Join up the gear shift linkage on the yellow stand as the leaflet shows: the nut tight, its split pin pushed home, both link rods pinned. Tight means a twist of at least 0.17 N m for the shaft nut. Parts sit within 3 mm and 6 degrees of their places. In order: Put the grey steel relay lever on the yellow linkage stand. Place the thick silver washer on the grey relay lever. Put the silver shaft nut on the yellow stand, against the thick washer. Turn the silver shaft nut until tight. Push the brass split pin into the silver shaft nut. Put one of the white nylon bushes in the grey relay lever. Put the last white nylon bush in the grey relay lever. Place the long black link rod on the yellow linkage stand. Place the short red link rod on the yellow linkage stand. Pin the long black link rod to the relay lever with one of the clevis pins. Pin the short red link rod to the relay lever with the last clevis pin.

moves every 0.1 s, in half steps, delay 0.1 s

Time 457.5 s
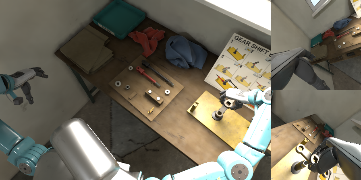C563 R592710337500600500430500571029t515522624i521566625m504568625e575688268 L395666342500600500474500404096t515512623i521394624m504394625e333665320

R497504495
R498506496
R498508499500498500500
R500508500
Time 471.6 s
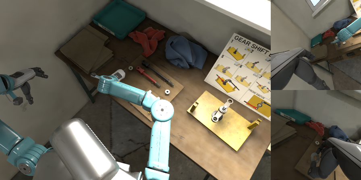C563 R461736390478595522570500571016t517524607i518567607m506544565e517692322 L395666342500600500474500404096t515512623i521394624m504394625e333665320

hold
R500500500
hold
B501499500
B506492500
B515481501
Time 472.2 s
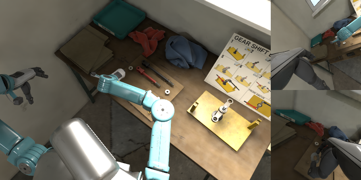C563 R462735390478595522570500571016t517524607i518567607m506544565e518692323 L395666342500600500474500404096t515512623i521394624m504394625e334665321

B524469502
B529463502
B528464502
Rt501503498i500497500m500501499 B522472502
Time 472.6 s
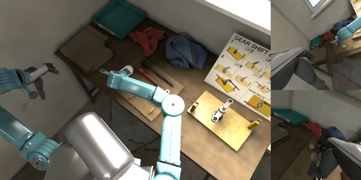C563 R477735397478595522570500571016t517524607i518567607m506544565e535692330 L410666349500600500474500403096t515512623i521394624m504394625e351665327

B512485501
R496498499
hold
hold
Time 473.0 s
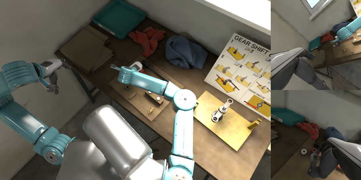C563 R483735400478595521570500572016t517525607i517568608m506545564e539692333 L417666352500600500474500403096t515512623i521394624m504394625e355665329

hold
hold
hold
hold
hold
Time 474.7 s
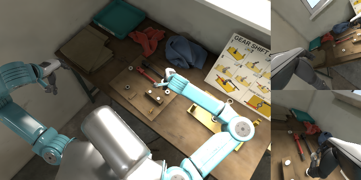C563 R530721372482598503511499599016t518525607i517568608m506545564e590689298 L416666351500600500474500403096t515512623i521394624m504394625e355665329

R593472449498462493500e546504412
R593474449499460492500e536508417
R595476450499460492500t499502498i501496498
R595476447499460492500
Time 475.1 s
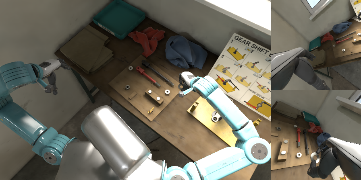C563 R550715361488599499483499599016t517525607i517568608m506545564e598691280 L416666351500600500474500403096t515512623i521394624m504394625e355665329

R596484446501462493500
R595492447502460491500
R596496446502460491500
R596496446502460491500
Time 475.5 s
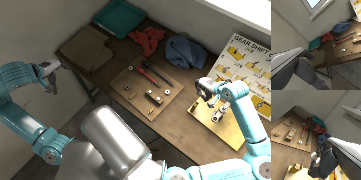C563 R570713350494600498457499590016t517525607i518567608m506545564e601693267 L416666351500600500474500403096t515512623i521394624m504394625e355665329

R597498447504462493500
R595500450504462493500
R578506457502468494500
R556512467502474494500
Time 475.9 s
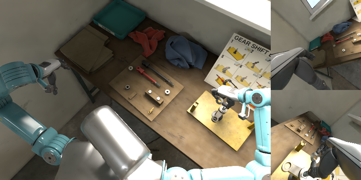C563 R589713340498600500435499576016t517525607i518567608m506545564e601695260 L416666351500600500474500403096t515512623i521394624m504394625e355665329

R530512481501484496500
hold
hold
hold
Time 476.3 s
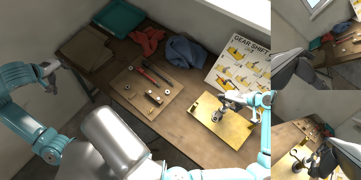C563 R593715337500600501430499571016t517525607i518567608m506545564e601695259 L416666351500600500474500403096t515512623i521394624m504394625e355665329

hold
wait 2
R500502500496500499500
R501508499491500498500
R500510497487500497500
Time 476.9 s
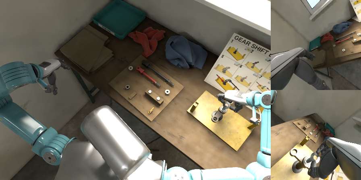C563 R593715337501600498430502571016t517525607i518567608m506545564e601695260 L416666351500600500474500403096t515512623i521394624m504394625e355665329

R499512499486500498500
R499512499487500499500
R501512499491500498500
R503510497496500499500
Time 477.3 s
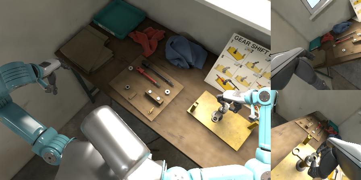C563 R593718336502599489430509571016t517525607i518567608m506545564e601695263 L416666351500600500474500403096t515512623i521394624m504394625e355665329

R501510499
R501512499
R500514497
R500496500
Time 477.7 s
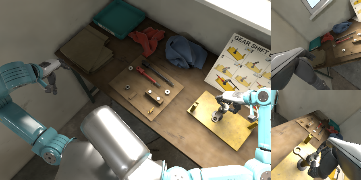C563 R593719336502599489430509571016t517525606i518568607m506545564e601696262 L416666351500600500474500403096t515512623i521394624m504394625e355665329

hold
hold
hold
hold
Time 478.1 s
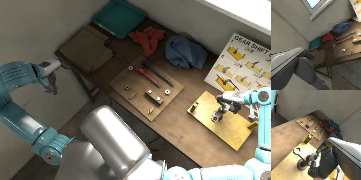C563 R593718336502599489430509571016t517525606i518568607m506545564e601696263 L416666351500600500474500403096t515512623i521394624m504394625e355665329

hold
R501502499
R501506499
R501510499
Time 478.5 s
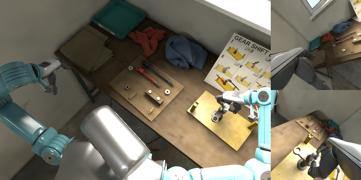C563 R593719336502599489430509571016t517525606i518568607m506545564e601696262 L416666351500600500474500403096t515512623i521394624m504394625e355665329

R500512497
R500512497
R501512499
R501512499
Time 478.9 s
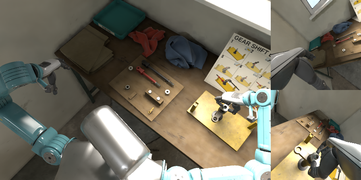C563 R593721336502599489430510571016t516525606i518568607m506545564e601696262 L416666351500600500474500403096t515512623i521394624m504394625e355665329

R501512499
R501512499
R501512499
R501512499
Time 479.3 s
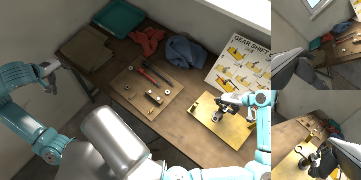C563 R593724336502599489430510571016t516525606i518568607m506545564e601697261 L416666351500600500474500403096t515512623i521394624m504394625e355665329

R501512499
R501510499
R500498500
R501498499
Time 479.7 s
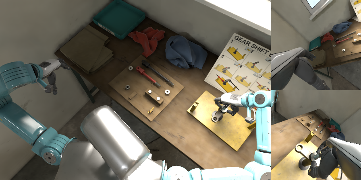C563 R593725336502599489430509571016t516525606i518568607m506545563e601697260 L416666351500600500474500403096t515512623i521394624m504394625e355665329

hold
hold
hold
Rt501501500i500495499
Ri500497499
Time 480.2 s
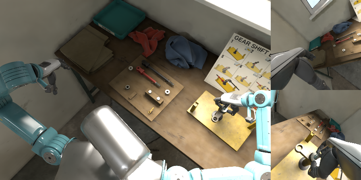C563 R593724336502599489430510571016t517525606i518568608m506545564e601697261 L416666351500600500474500403096t515512623i521394624m504394625e355665329

Rt500501500i500499500
Rt499499500i500501500
Ri500501500
Rt499497500i500502500
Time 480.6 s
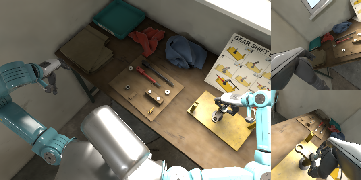C563 R593724336502599489430510571018t516524607i517569608m506545564e601697261 L416666351500600500474500403096t515512623i521394624m504394625e355665329

Rt499497500i500502500
Rt500494500i500507500m500500502
Rt499494500i499509499m500500503
Rt500495500i499507499m500497507
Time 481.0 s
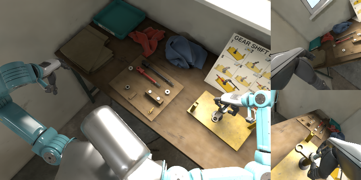C563 R593724336502599489430509571026t516519607i517576608m506545565e601697261 L416666351500600500474500403096t515512623i521394624m504394625e355665329

Ri499502500m500499507
Rm500500507
Rm500500507
R499500499m500501508
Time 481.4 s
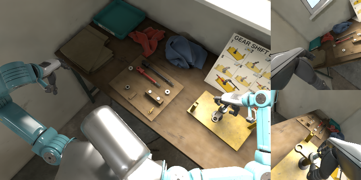C563 R593724336502599488430509571029t516516607i516578608m506543572e601697261 L416666351500600500474500403096t515512623i521394624m504394625e355665329

R500476497m500501508
R500452497503500500500m500502506
R501432496510500501500m500501504
R503424497514500502500m500500497
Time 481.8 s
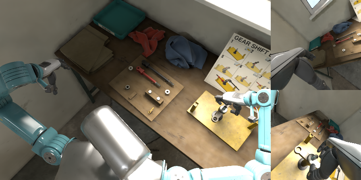C563 R593716335502600491430507571030t516516607i516578608m506545580e601695262 L416666351500600500474500403096t515512623i521394624m504394625e355665329

R503428497516500503500m500499495
R500442500511498502500m500499495
R500466500507498501500
hold
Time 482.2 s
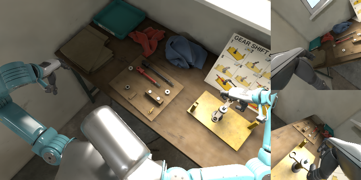C563 R593704335500600500429500571029t516516607i516578608m506544575e601693263 L416666351500600500474500403096t515512623i521394624m504394625e355665329

Rm500500499
hold
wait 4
Rt501498504i499503506
Rt502491513i498513515
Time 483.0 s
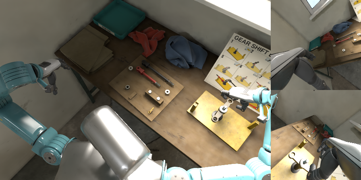C563 R593704335500600500430500571030t516516607i516578609m506544574e601693262 L416666351500600500474500403096t515512623i521394624m504394625e355665329

Rt499481517i499522516
Rt499475512i500520510
Rt498480504
Rt500490500i501506499
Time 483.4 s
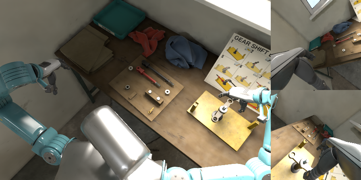C563 R593704335500600500430500571066t516491624i515602625m506544574e601693262 L416666351500600500474500403096t515512623i521394624m504394625e355665329

Rt500496499
hold
hold
R478506510500502500500t499508501i500497501
R452514521t500512502i500491502
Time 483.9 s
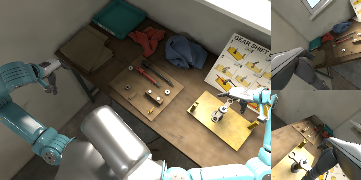C563 R593704335500600500430500571072t516488623i515606624m506544574e601694262 L416666351500600500474500403096t515512623i521394624m504394625e355665329

R426522533500504500500t500512501i500489502
R408526541500504500500t500512500i500488500
R401528543500504500500t500510500i500489500e497500527
R402528544501504501500t500511500i500490500e496496531
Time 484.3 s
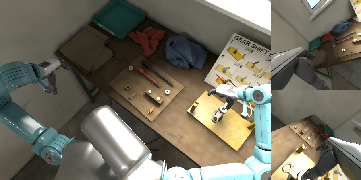C563 R577709343501600500431501573049t515503625i515592626m506544574e601694267 L416666351500600500474500403096t515512623i521394624m504394625e355665329

R401524546501506501500t500513500i500488500
R399522547t500512500i500489500
R395522546501504501500t500510500i500489500
R395526543501504501500t500502499i500496499
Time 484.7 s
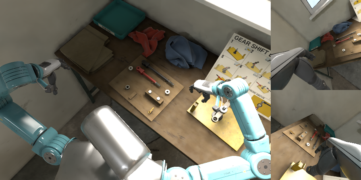C563 R556714352501600500434500575029t515517625i515578626m506544574e599694278 L416666351500600500474500403096t515512623i521394624m504394625e355665329

R396530542501506501500t501515497i502483497m500500498
R395530543t500501500i500498500m500500501e472496571
R397526547500504500500t500507499i500492499m500500499
R398522549500506500500t499495501i498506501m500500501
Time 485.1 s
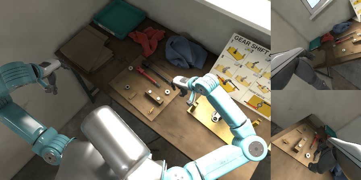C563 R535720361500600500436500577016t516525624i516568625m506543574e593694293 L416666351500600500474500403096t515512623i521394624m504394625e355665329

R399526547501506501500
R401528546501504501500
R399528544501504501500i500502500e439498572
R399526542501506501500
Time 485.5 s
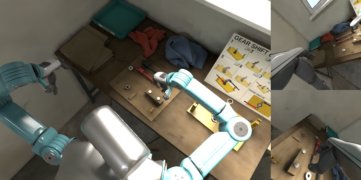C563 R514725371500600500439500579021t515522624i515572625m506544574e581694309 L416666351500600500474500403096t515512623i521394624m504394625e355665329

R399526542
R399528542501504499500
R399528542501506499500
R403528540e418502550
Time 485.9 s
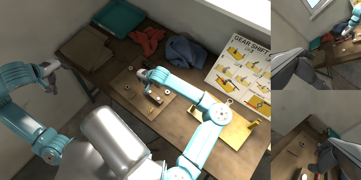C563 R493730380500600500442501581022t515521624i515573625m506544574e565694323 L416666351500600500474500403096t515512623i521394624m504394625e355665329

R424530532501504501500
R450532520501504501500
R478520510
R492508503
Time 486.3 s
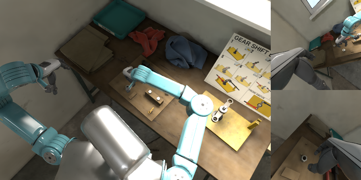C563 R478737385500600500444500583022t515521624i515573625m506544574e554696328 L416666351500600500474500403096t515512623i521394624m504394625e355665329

hold
hold
R503500500
hold
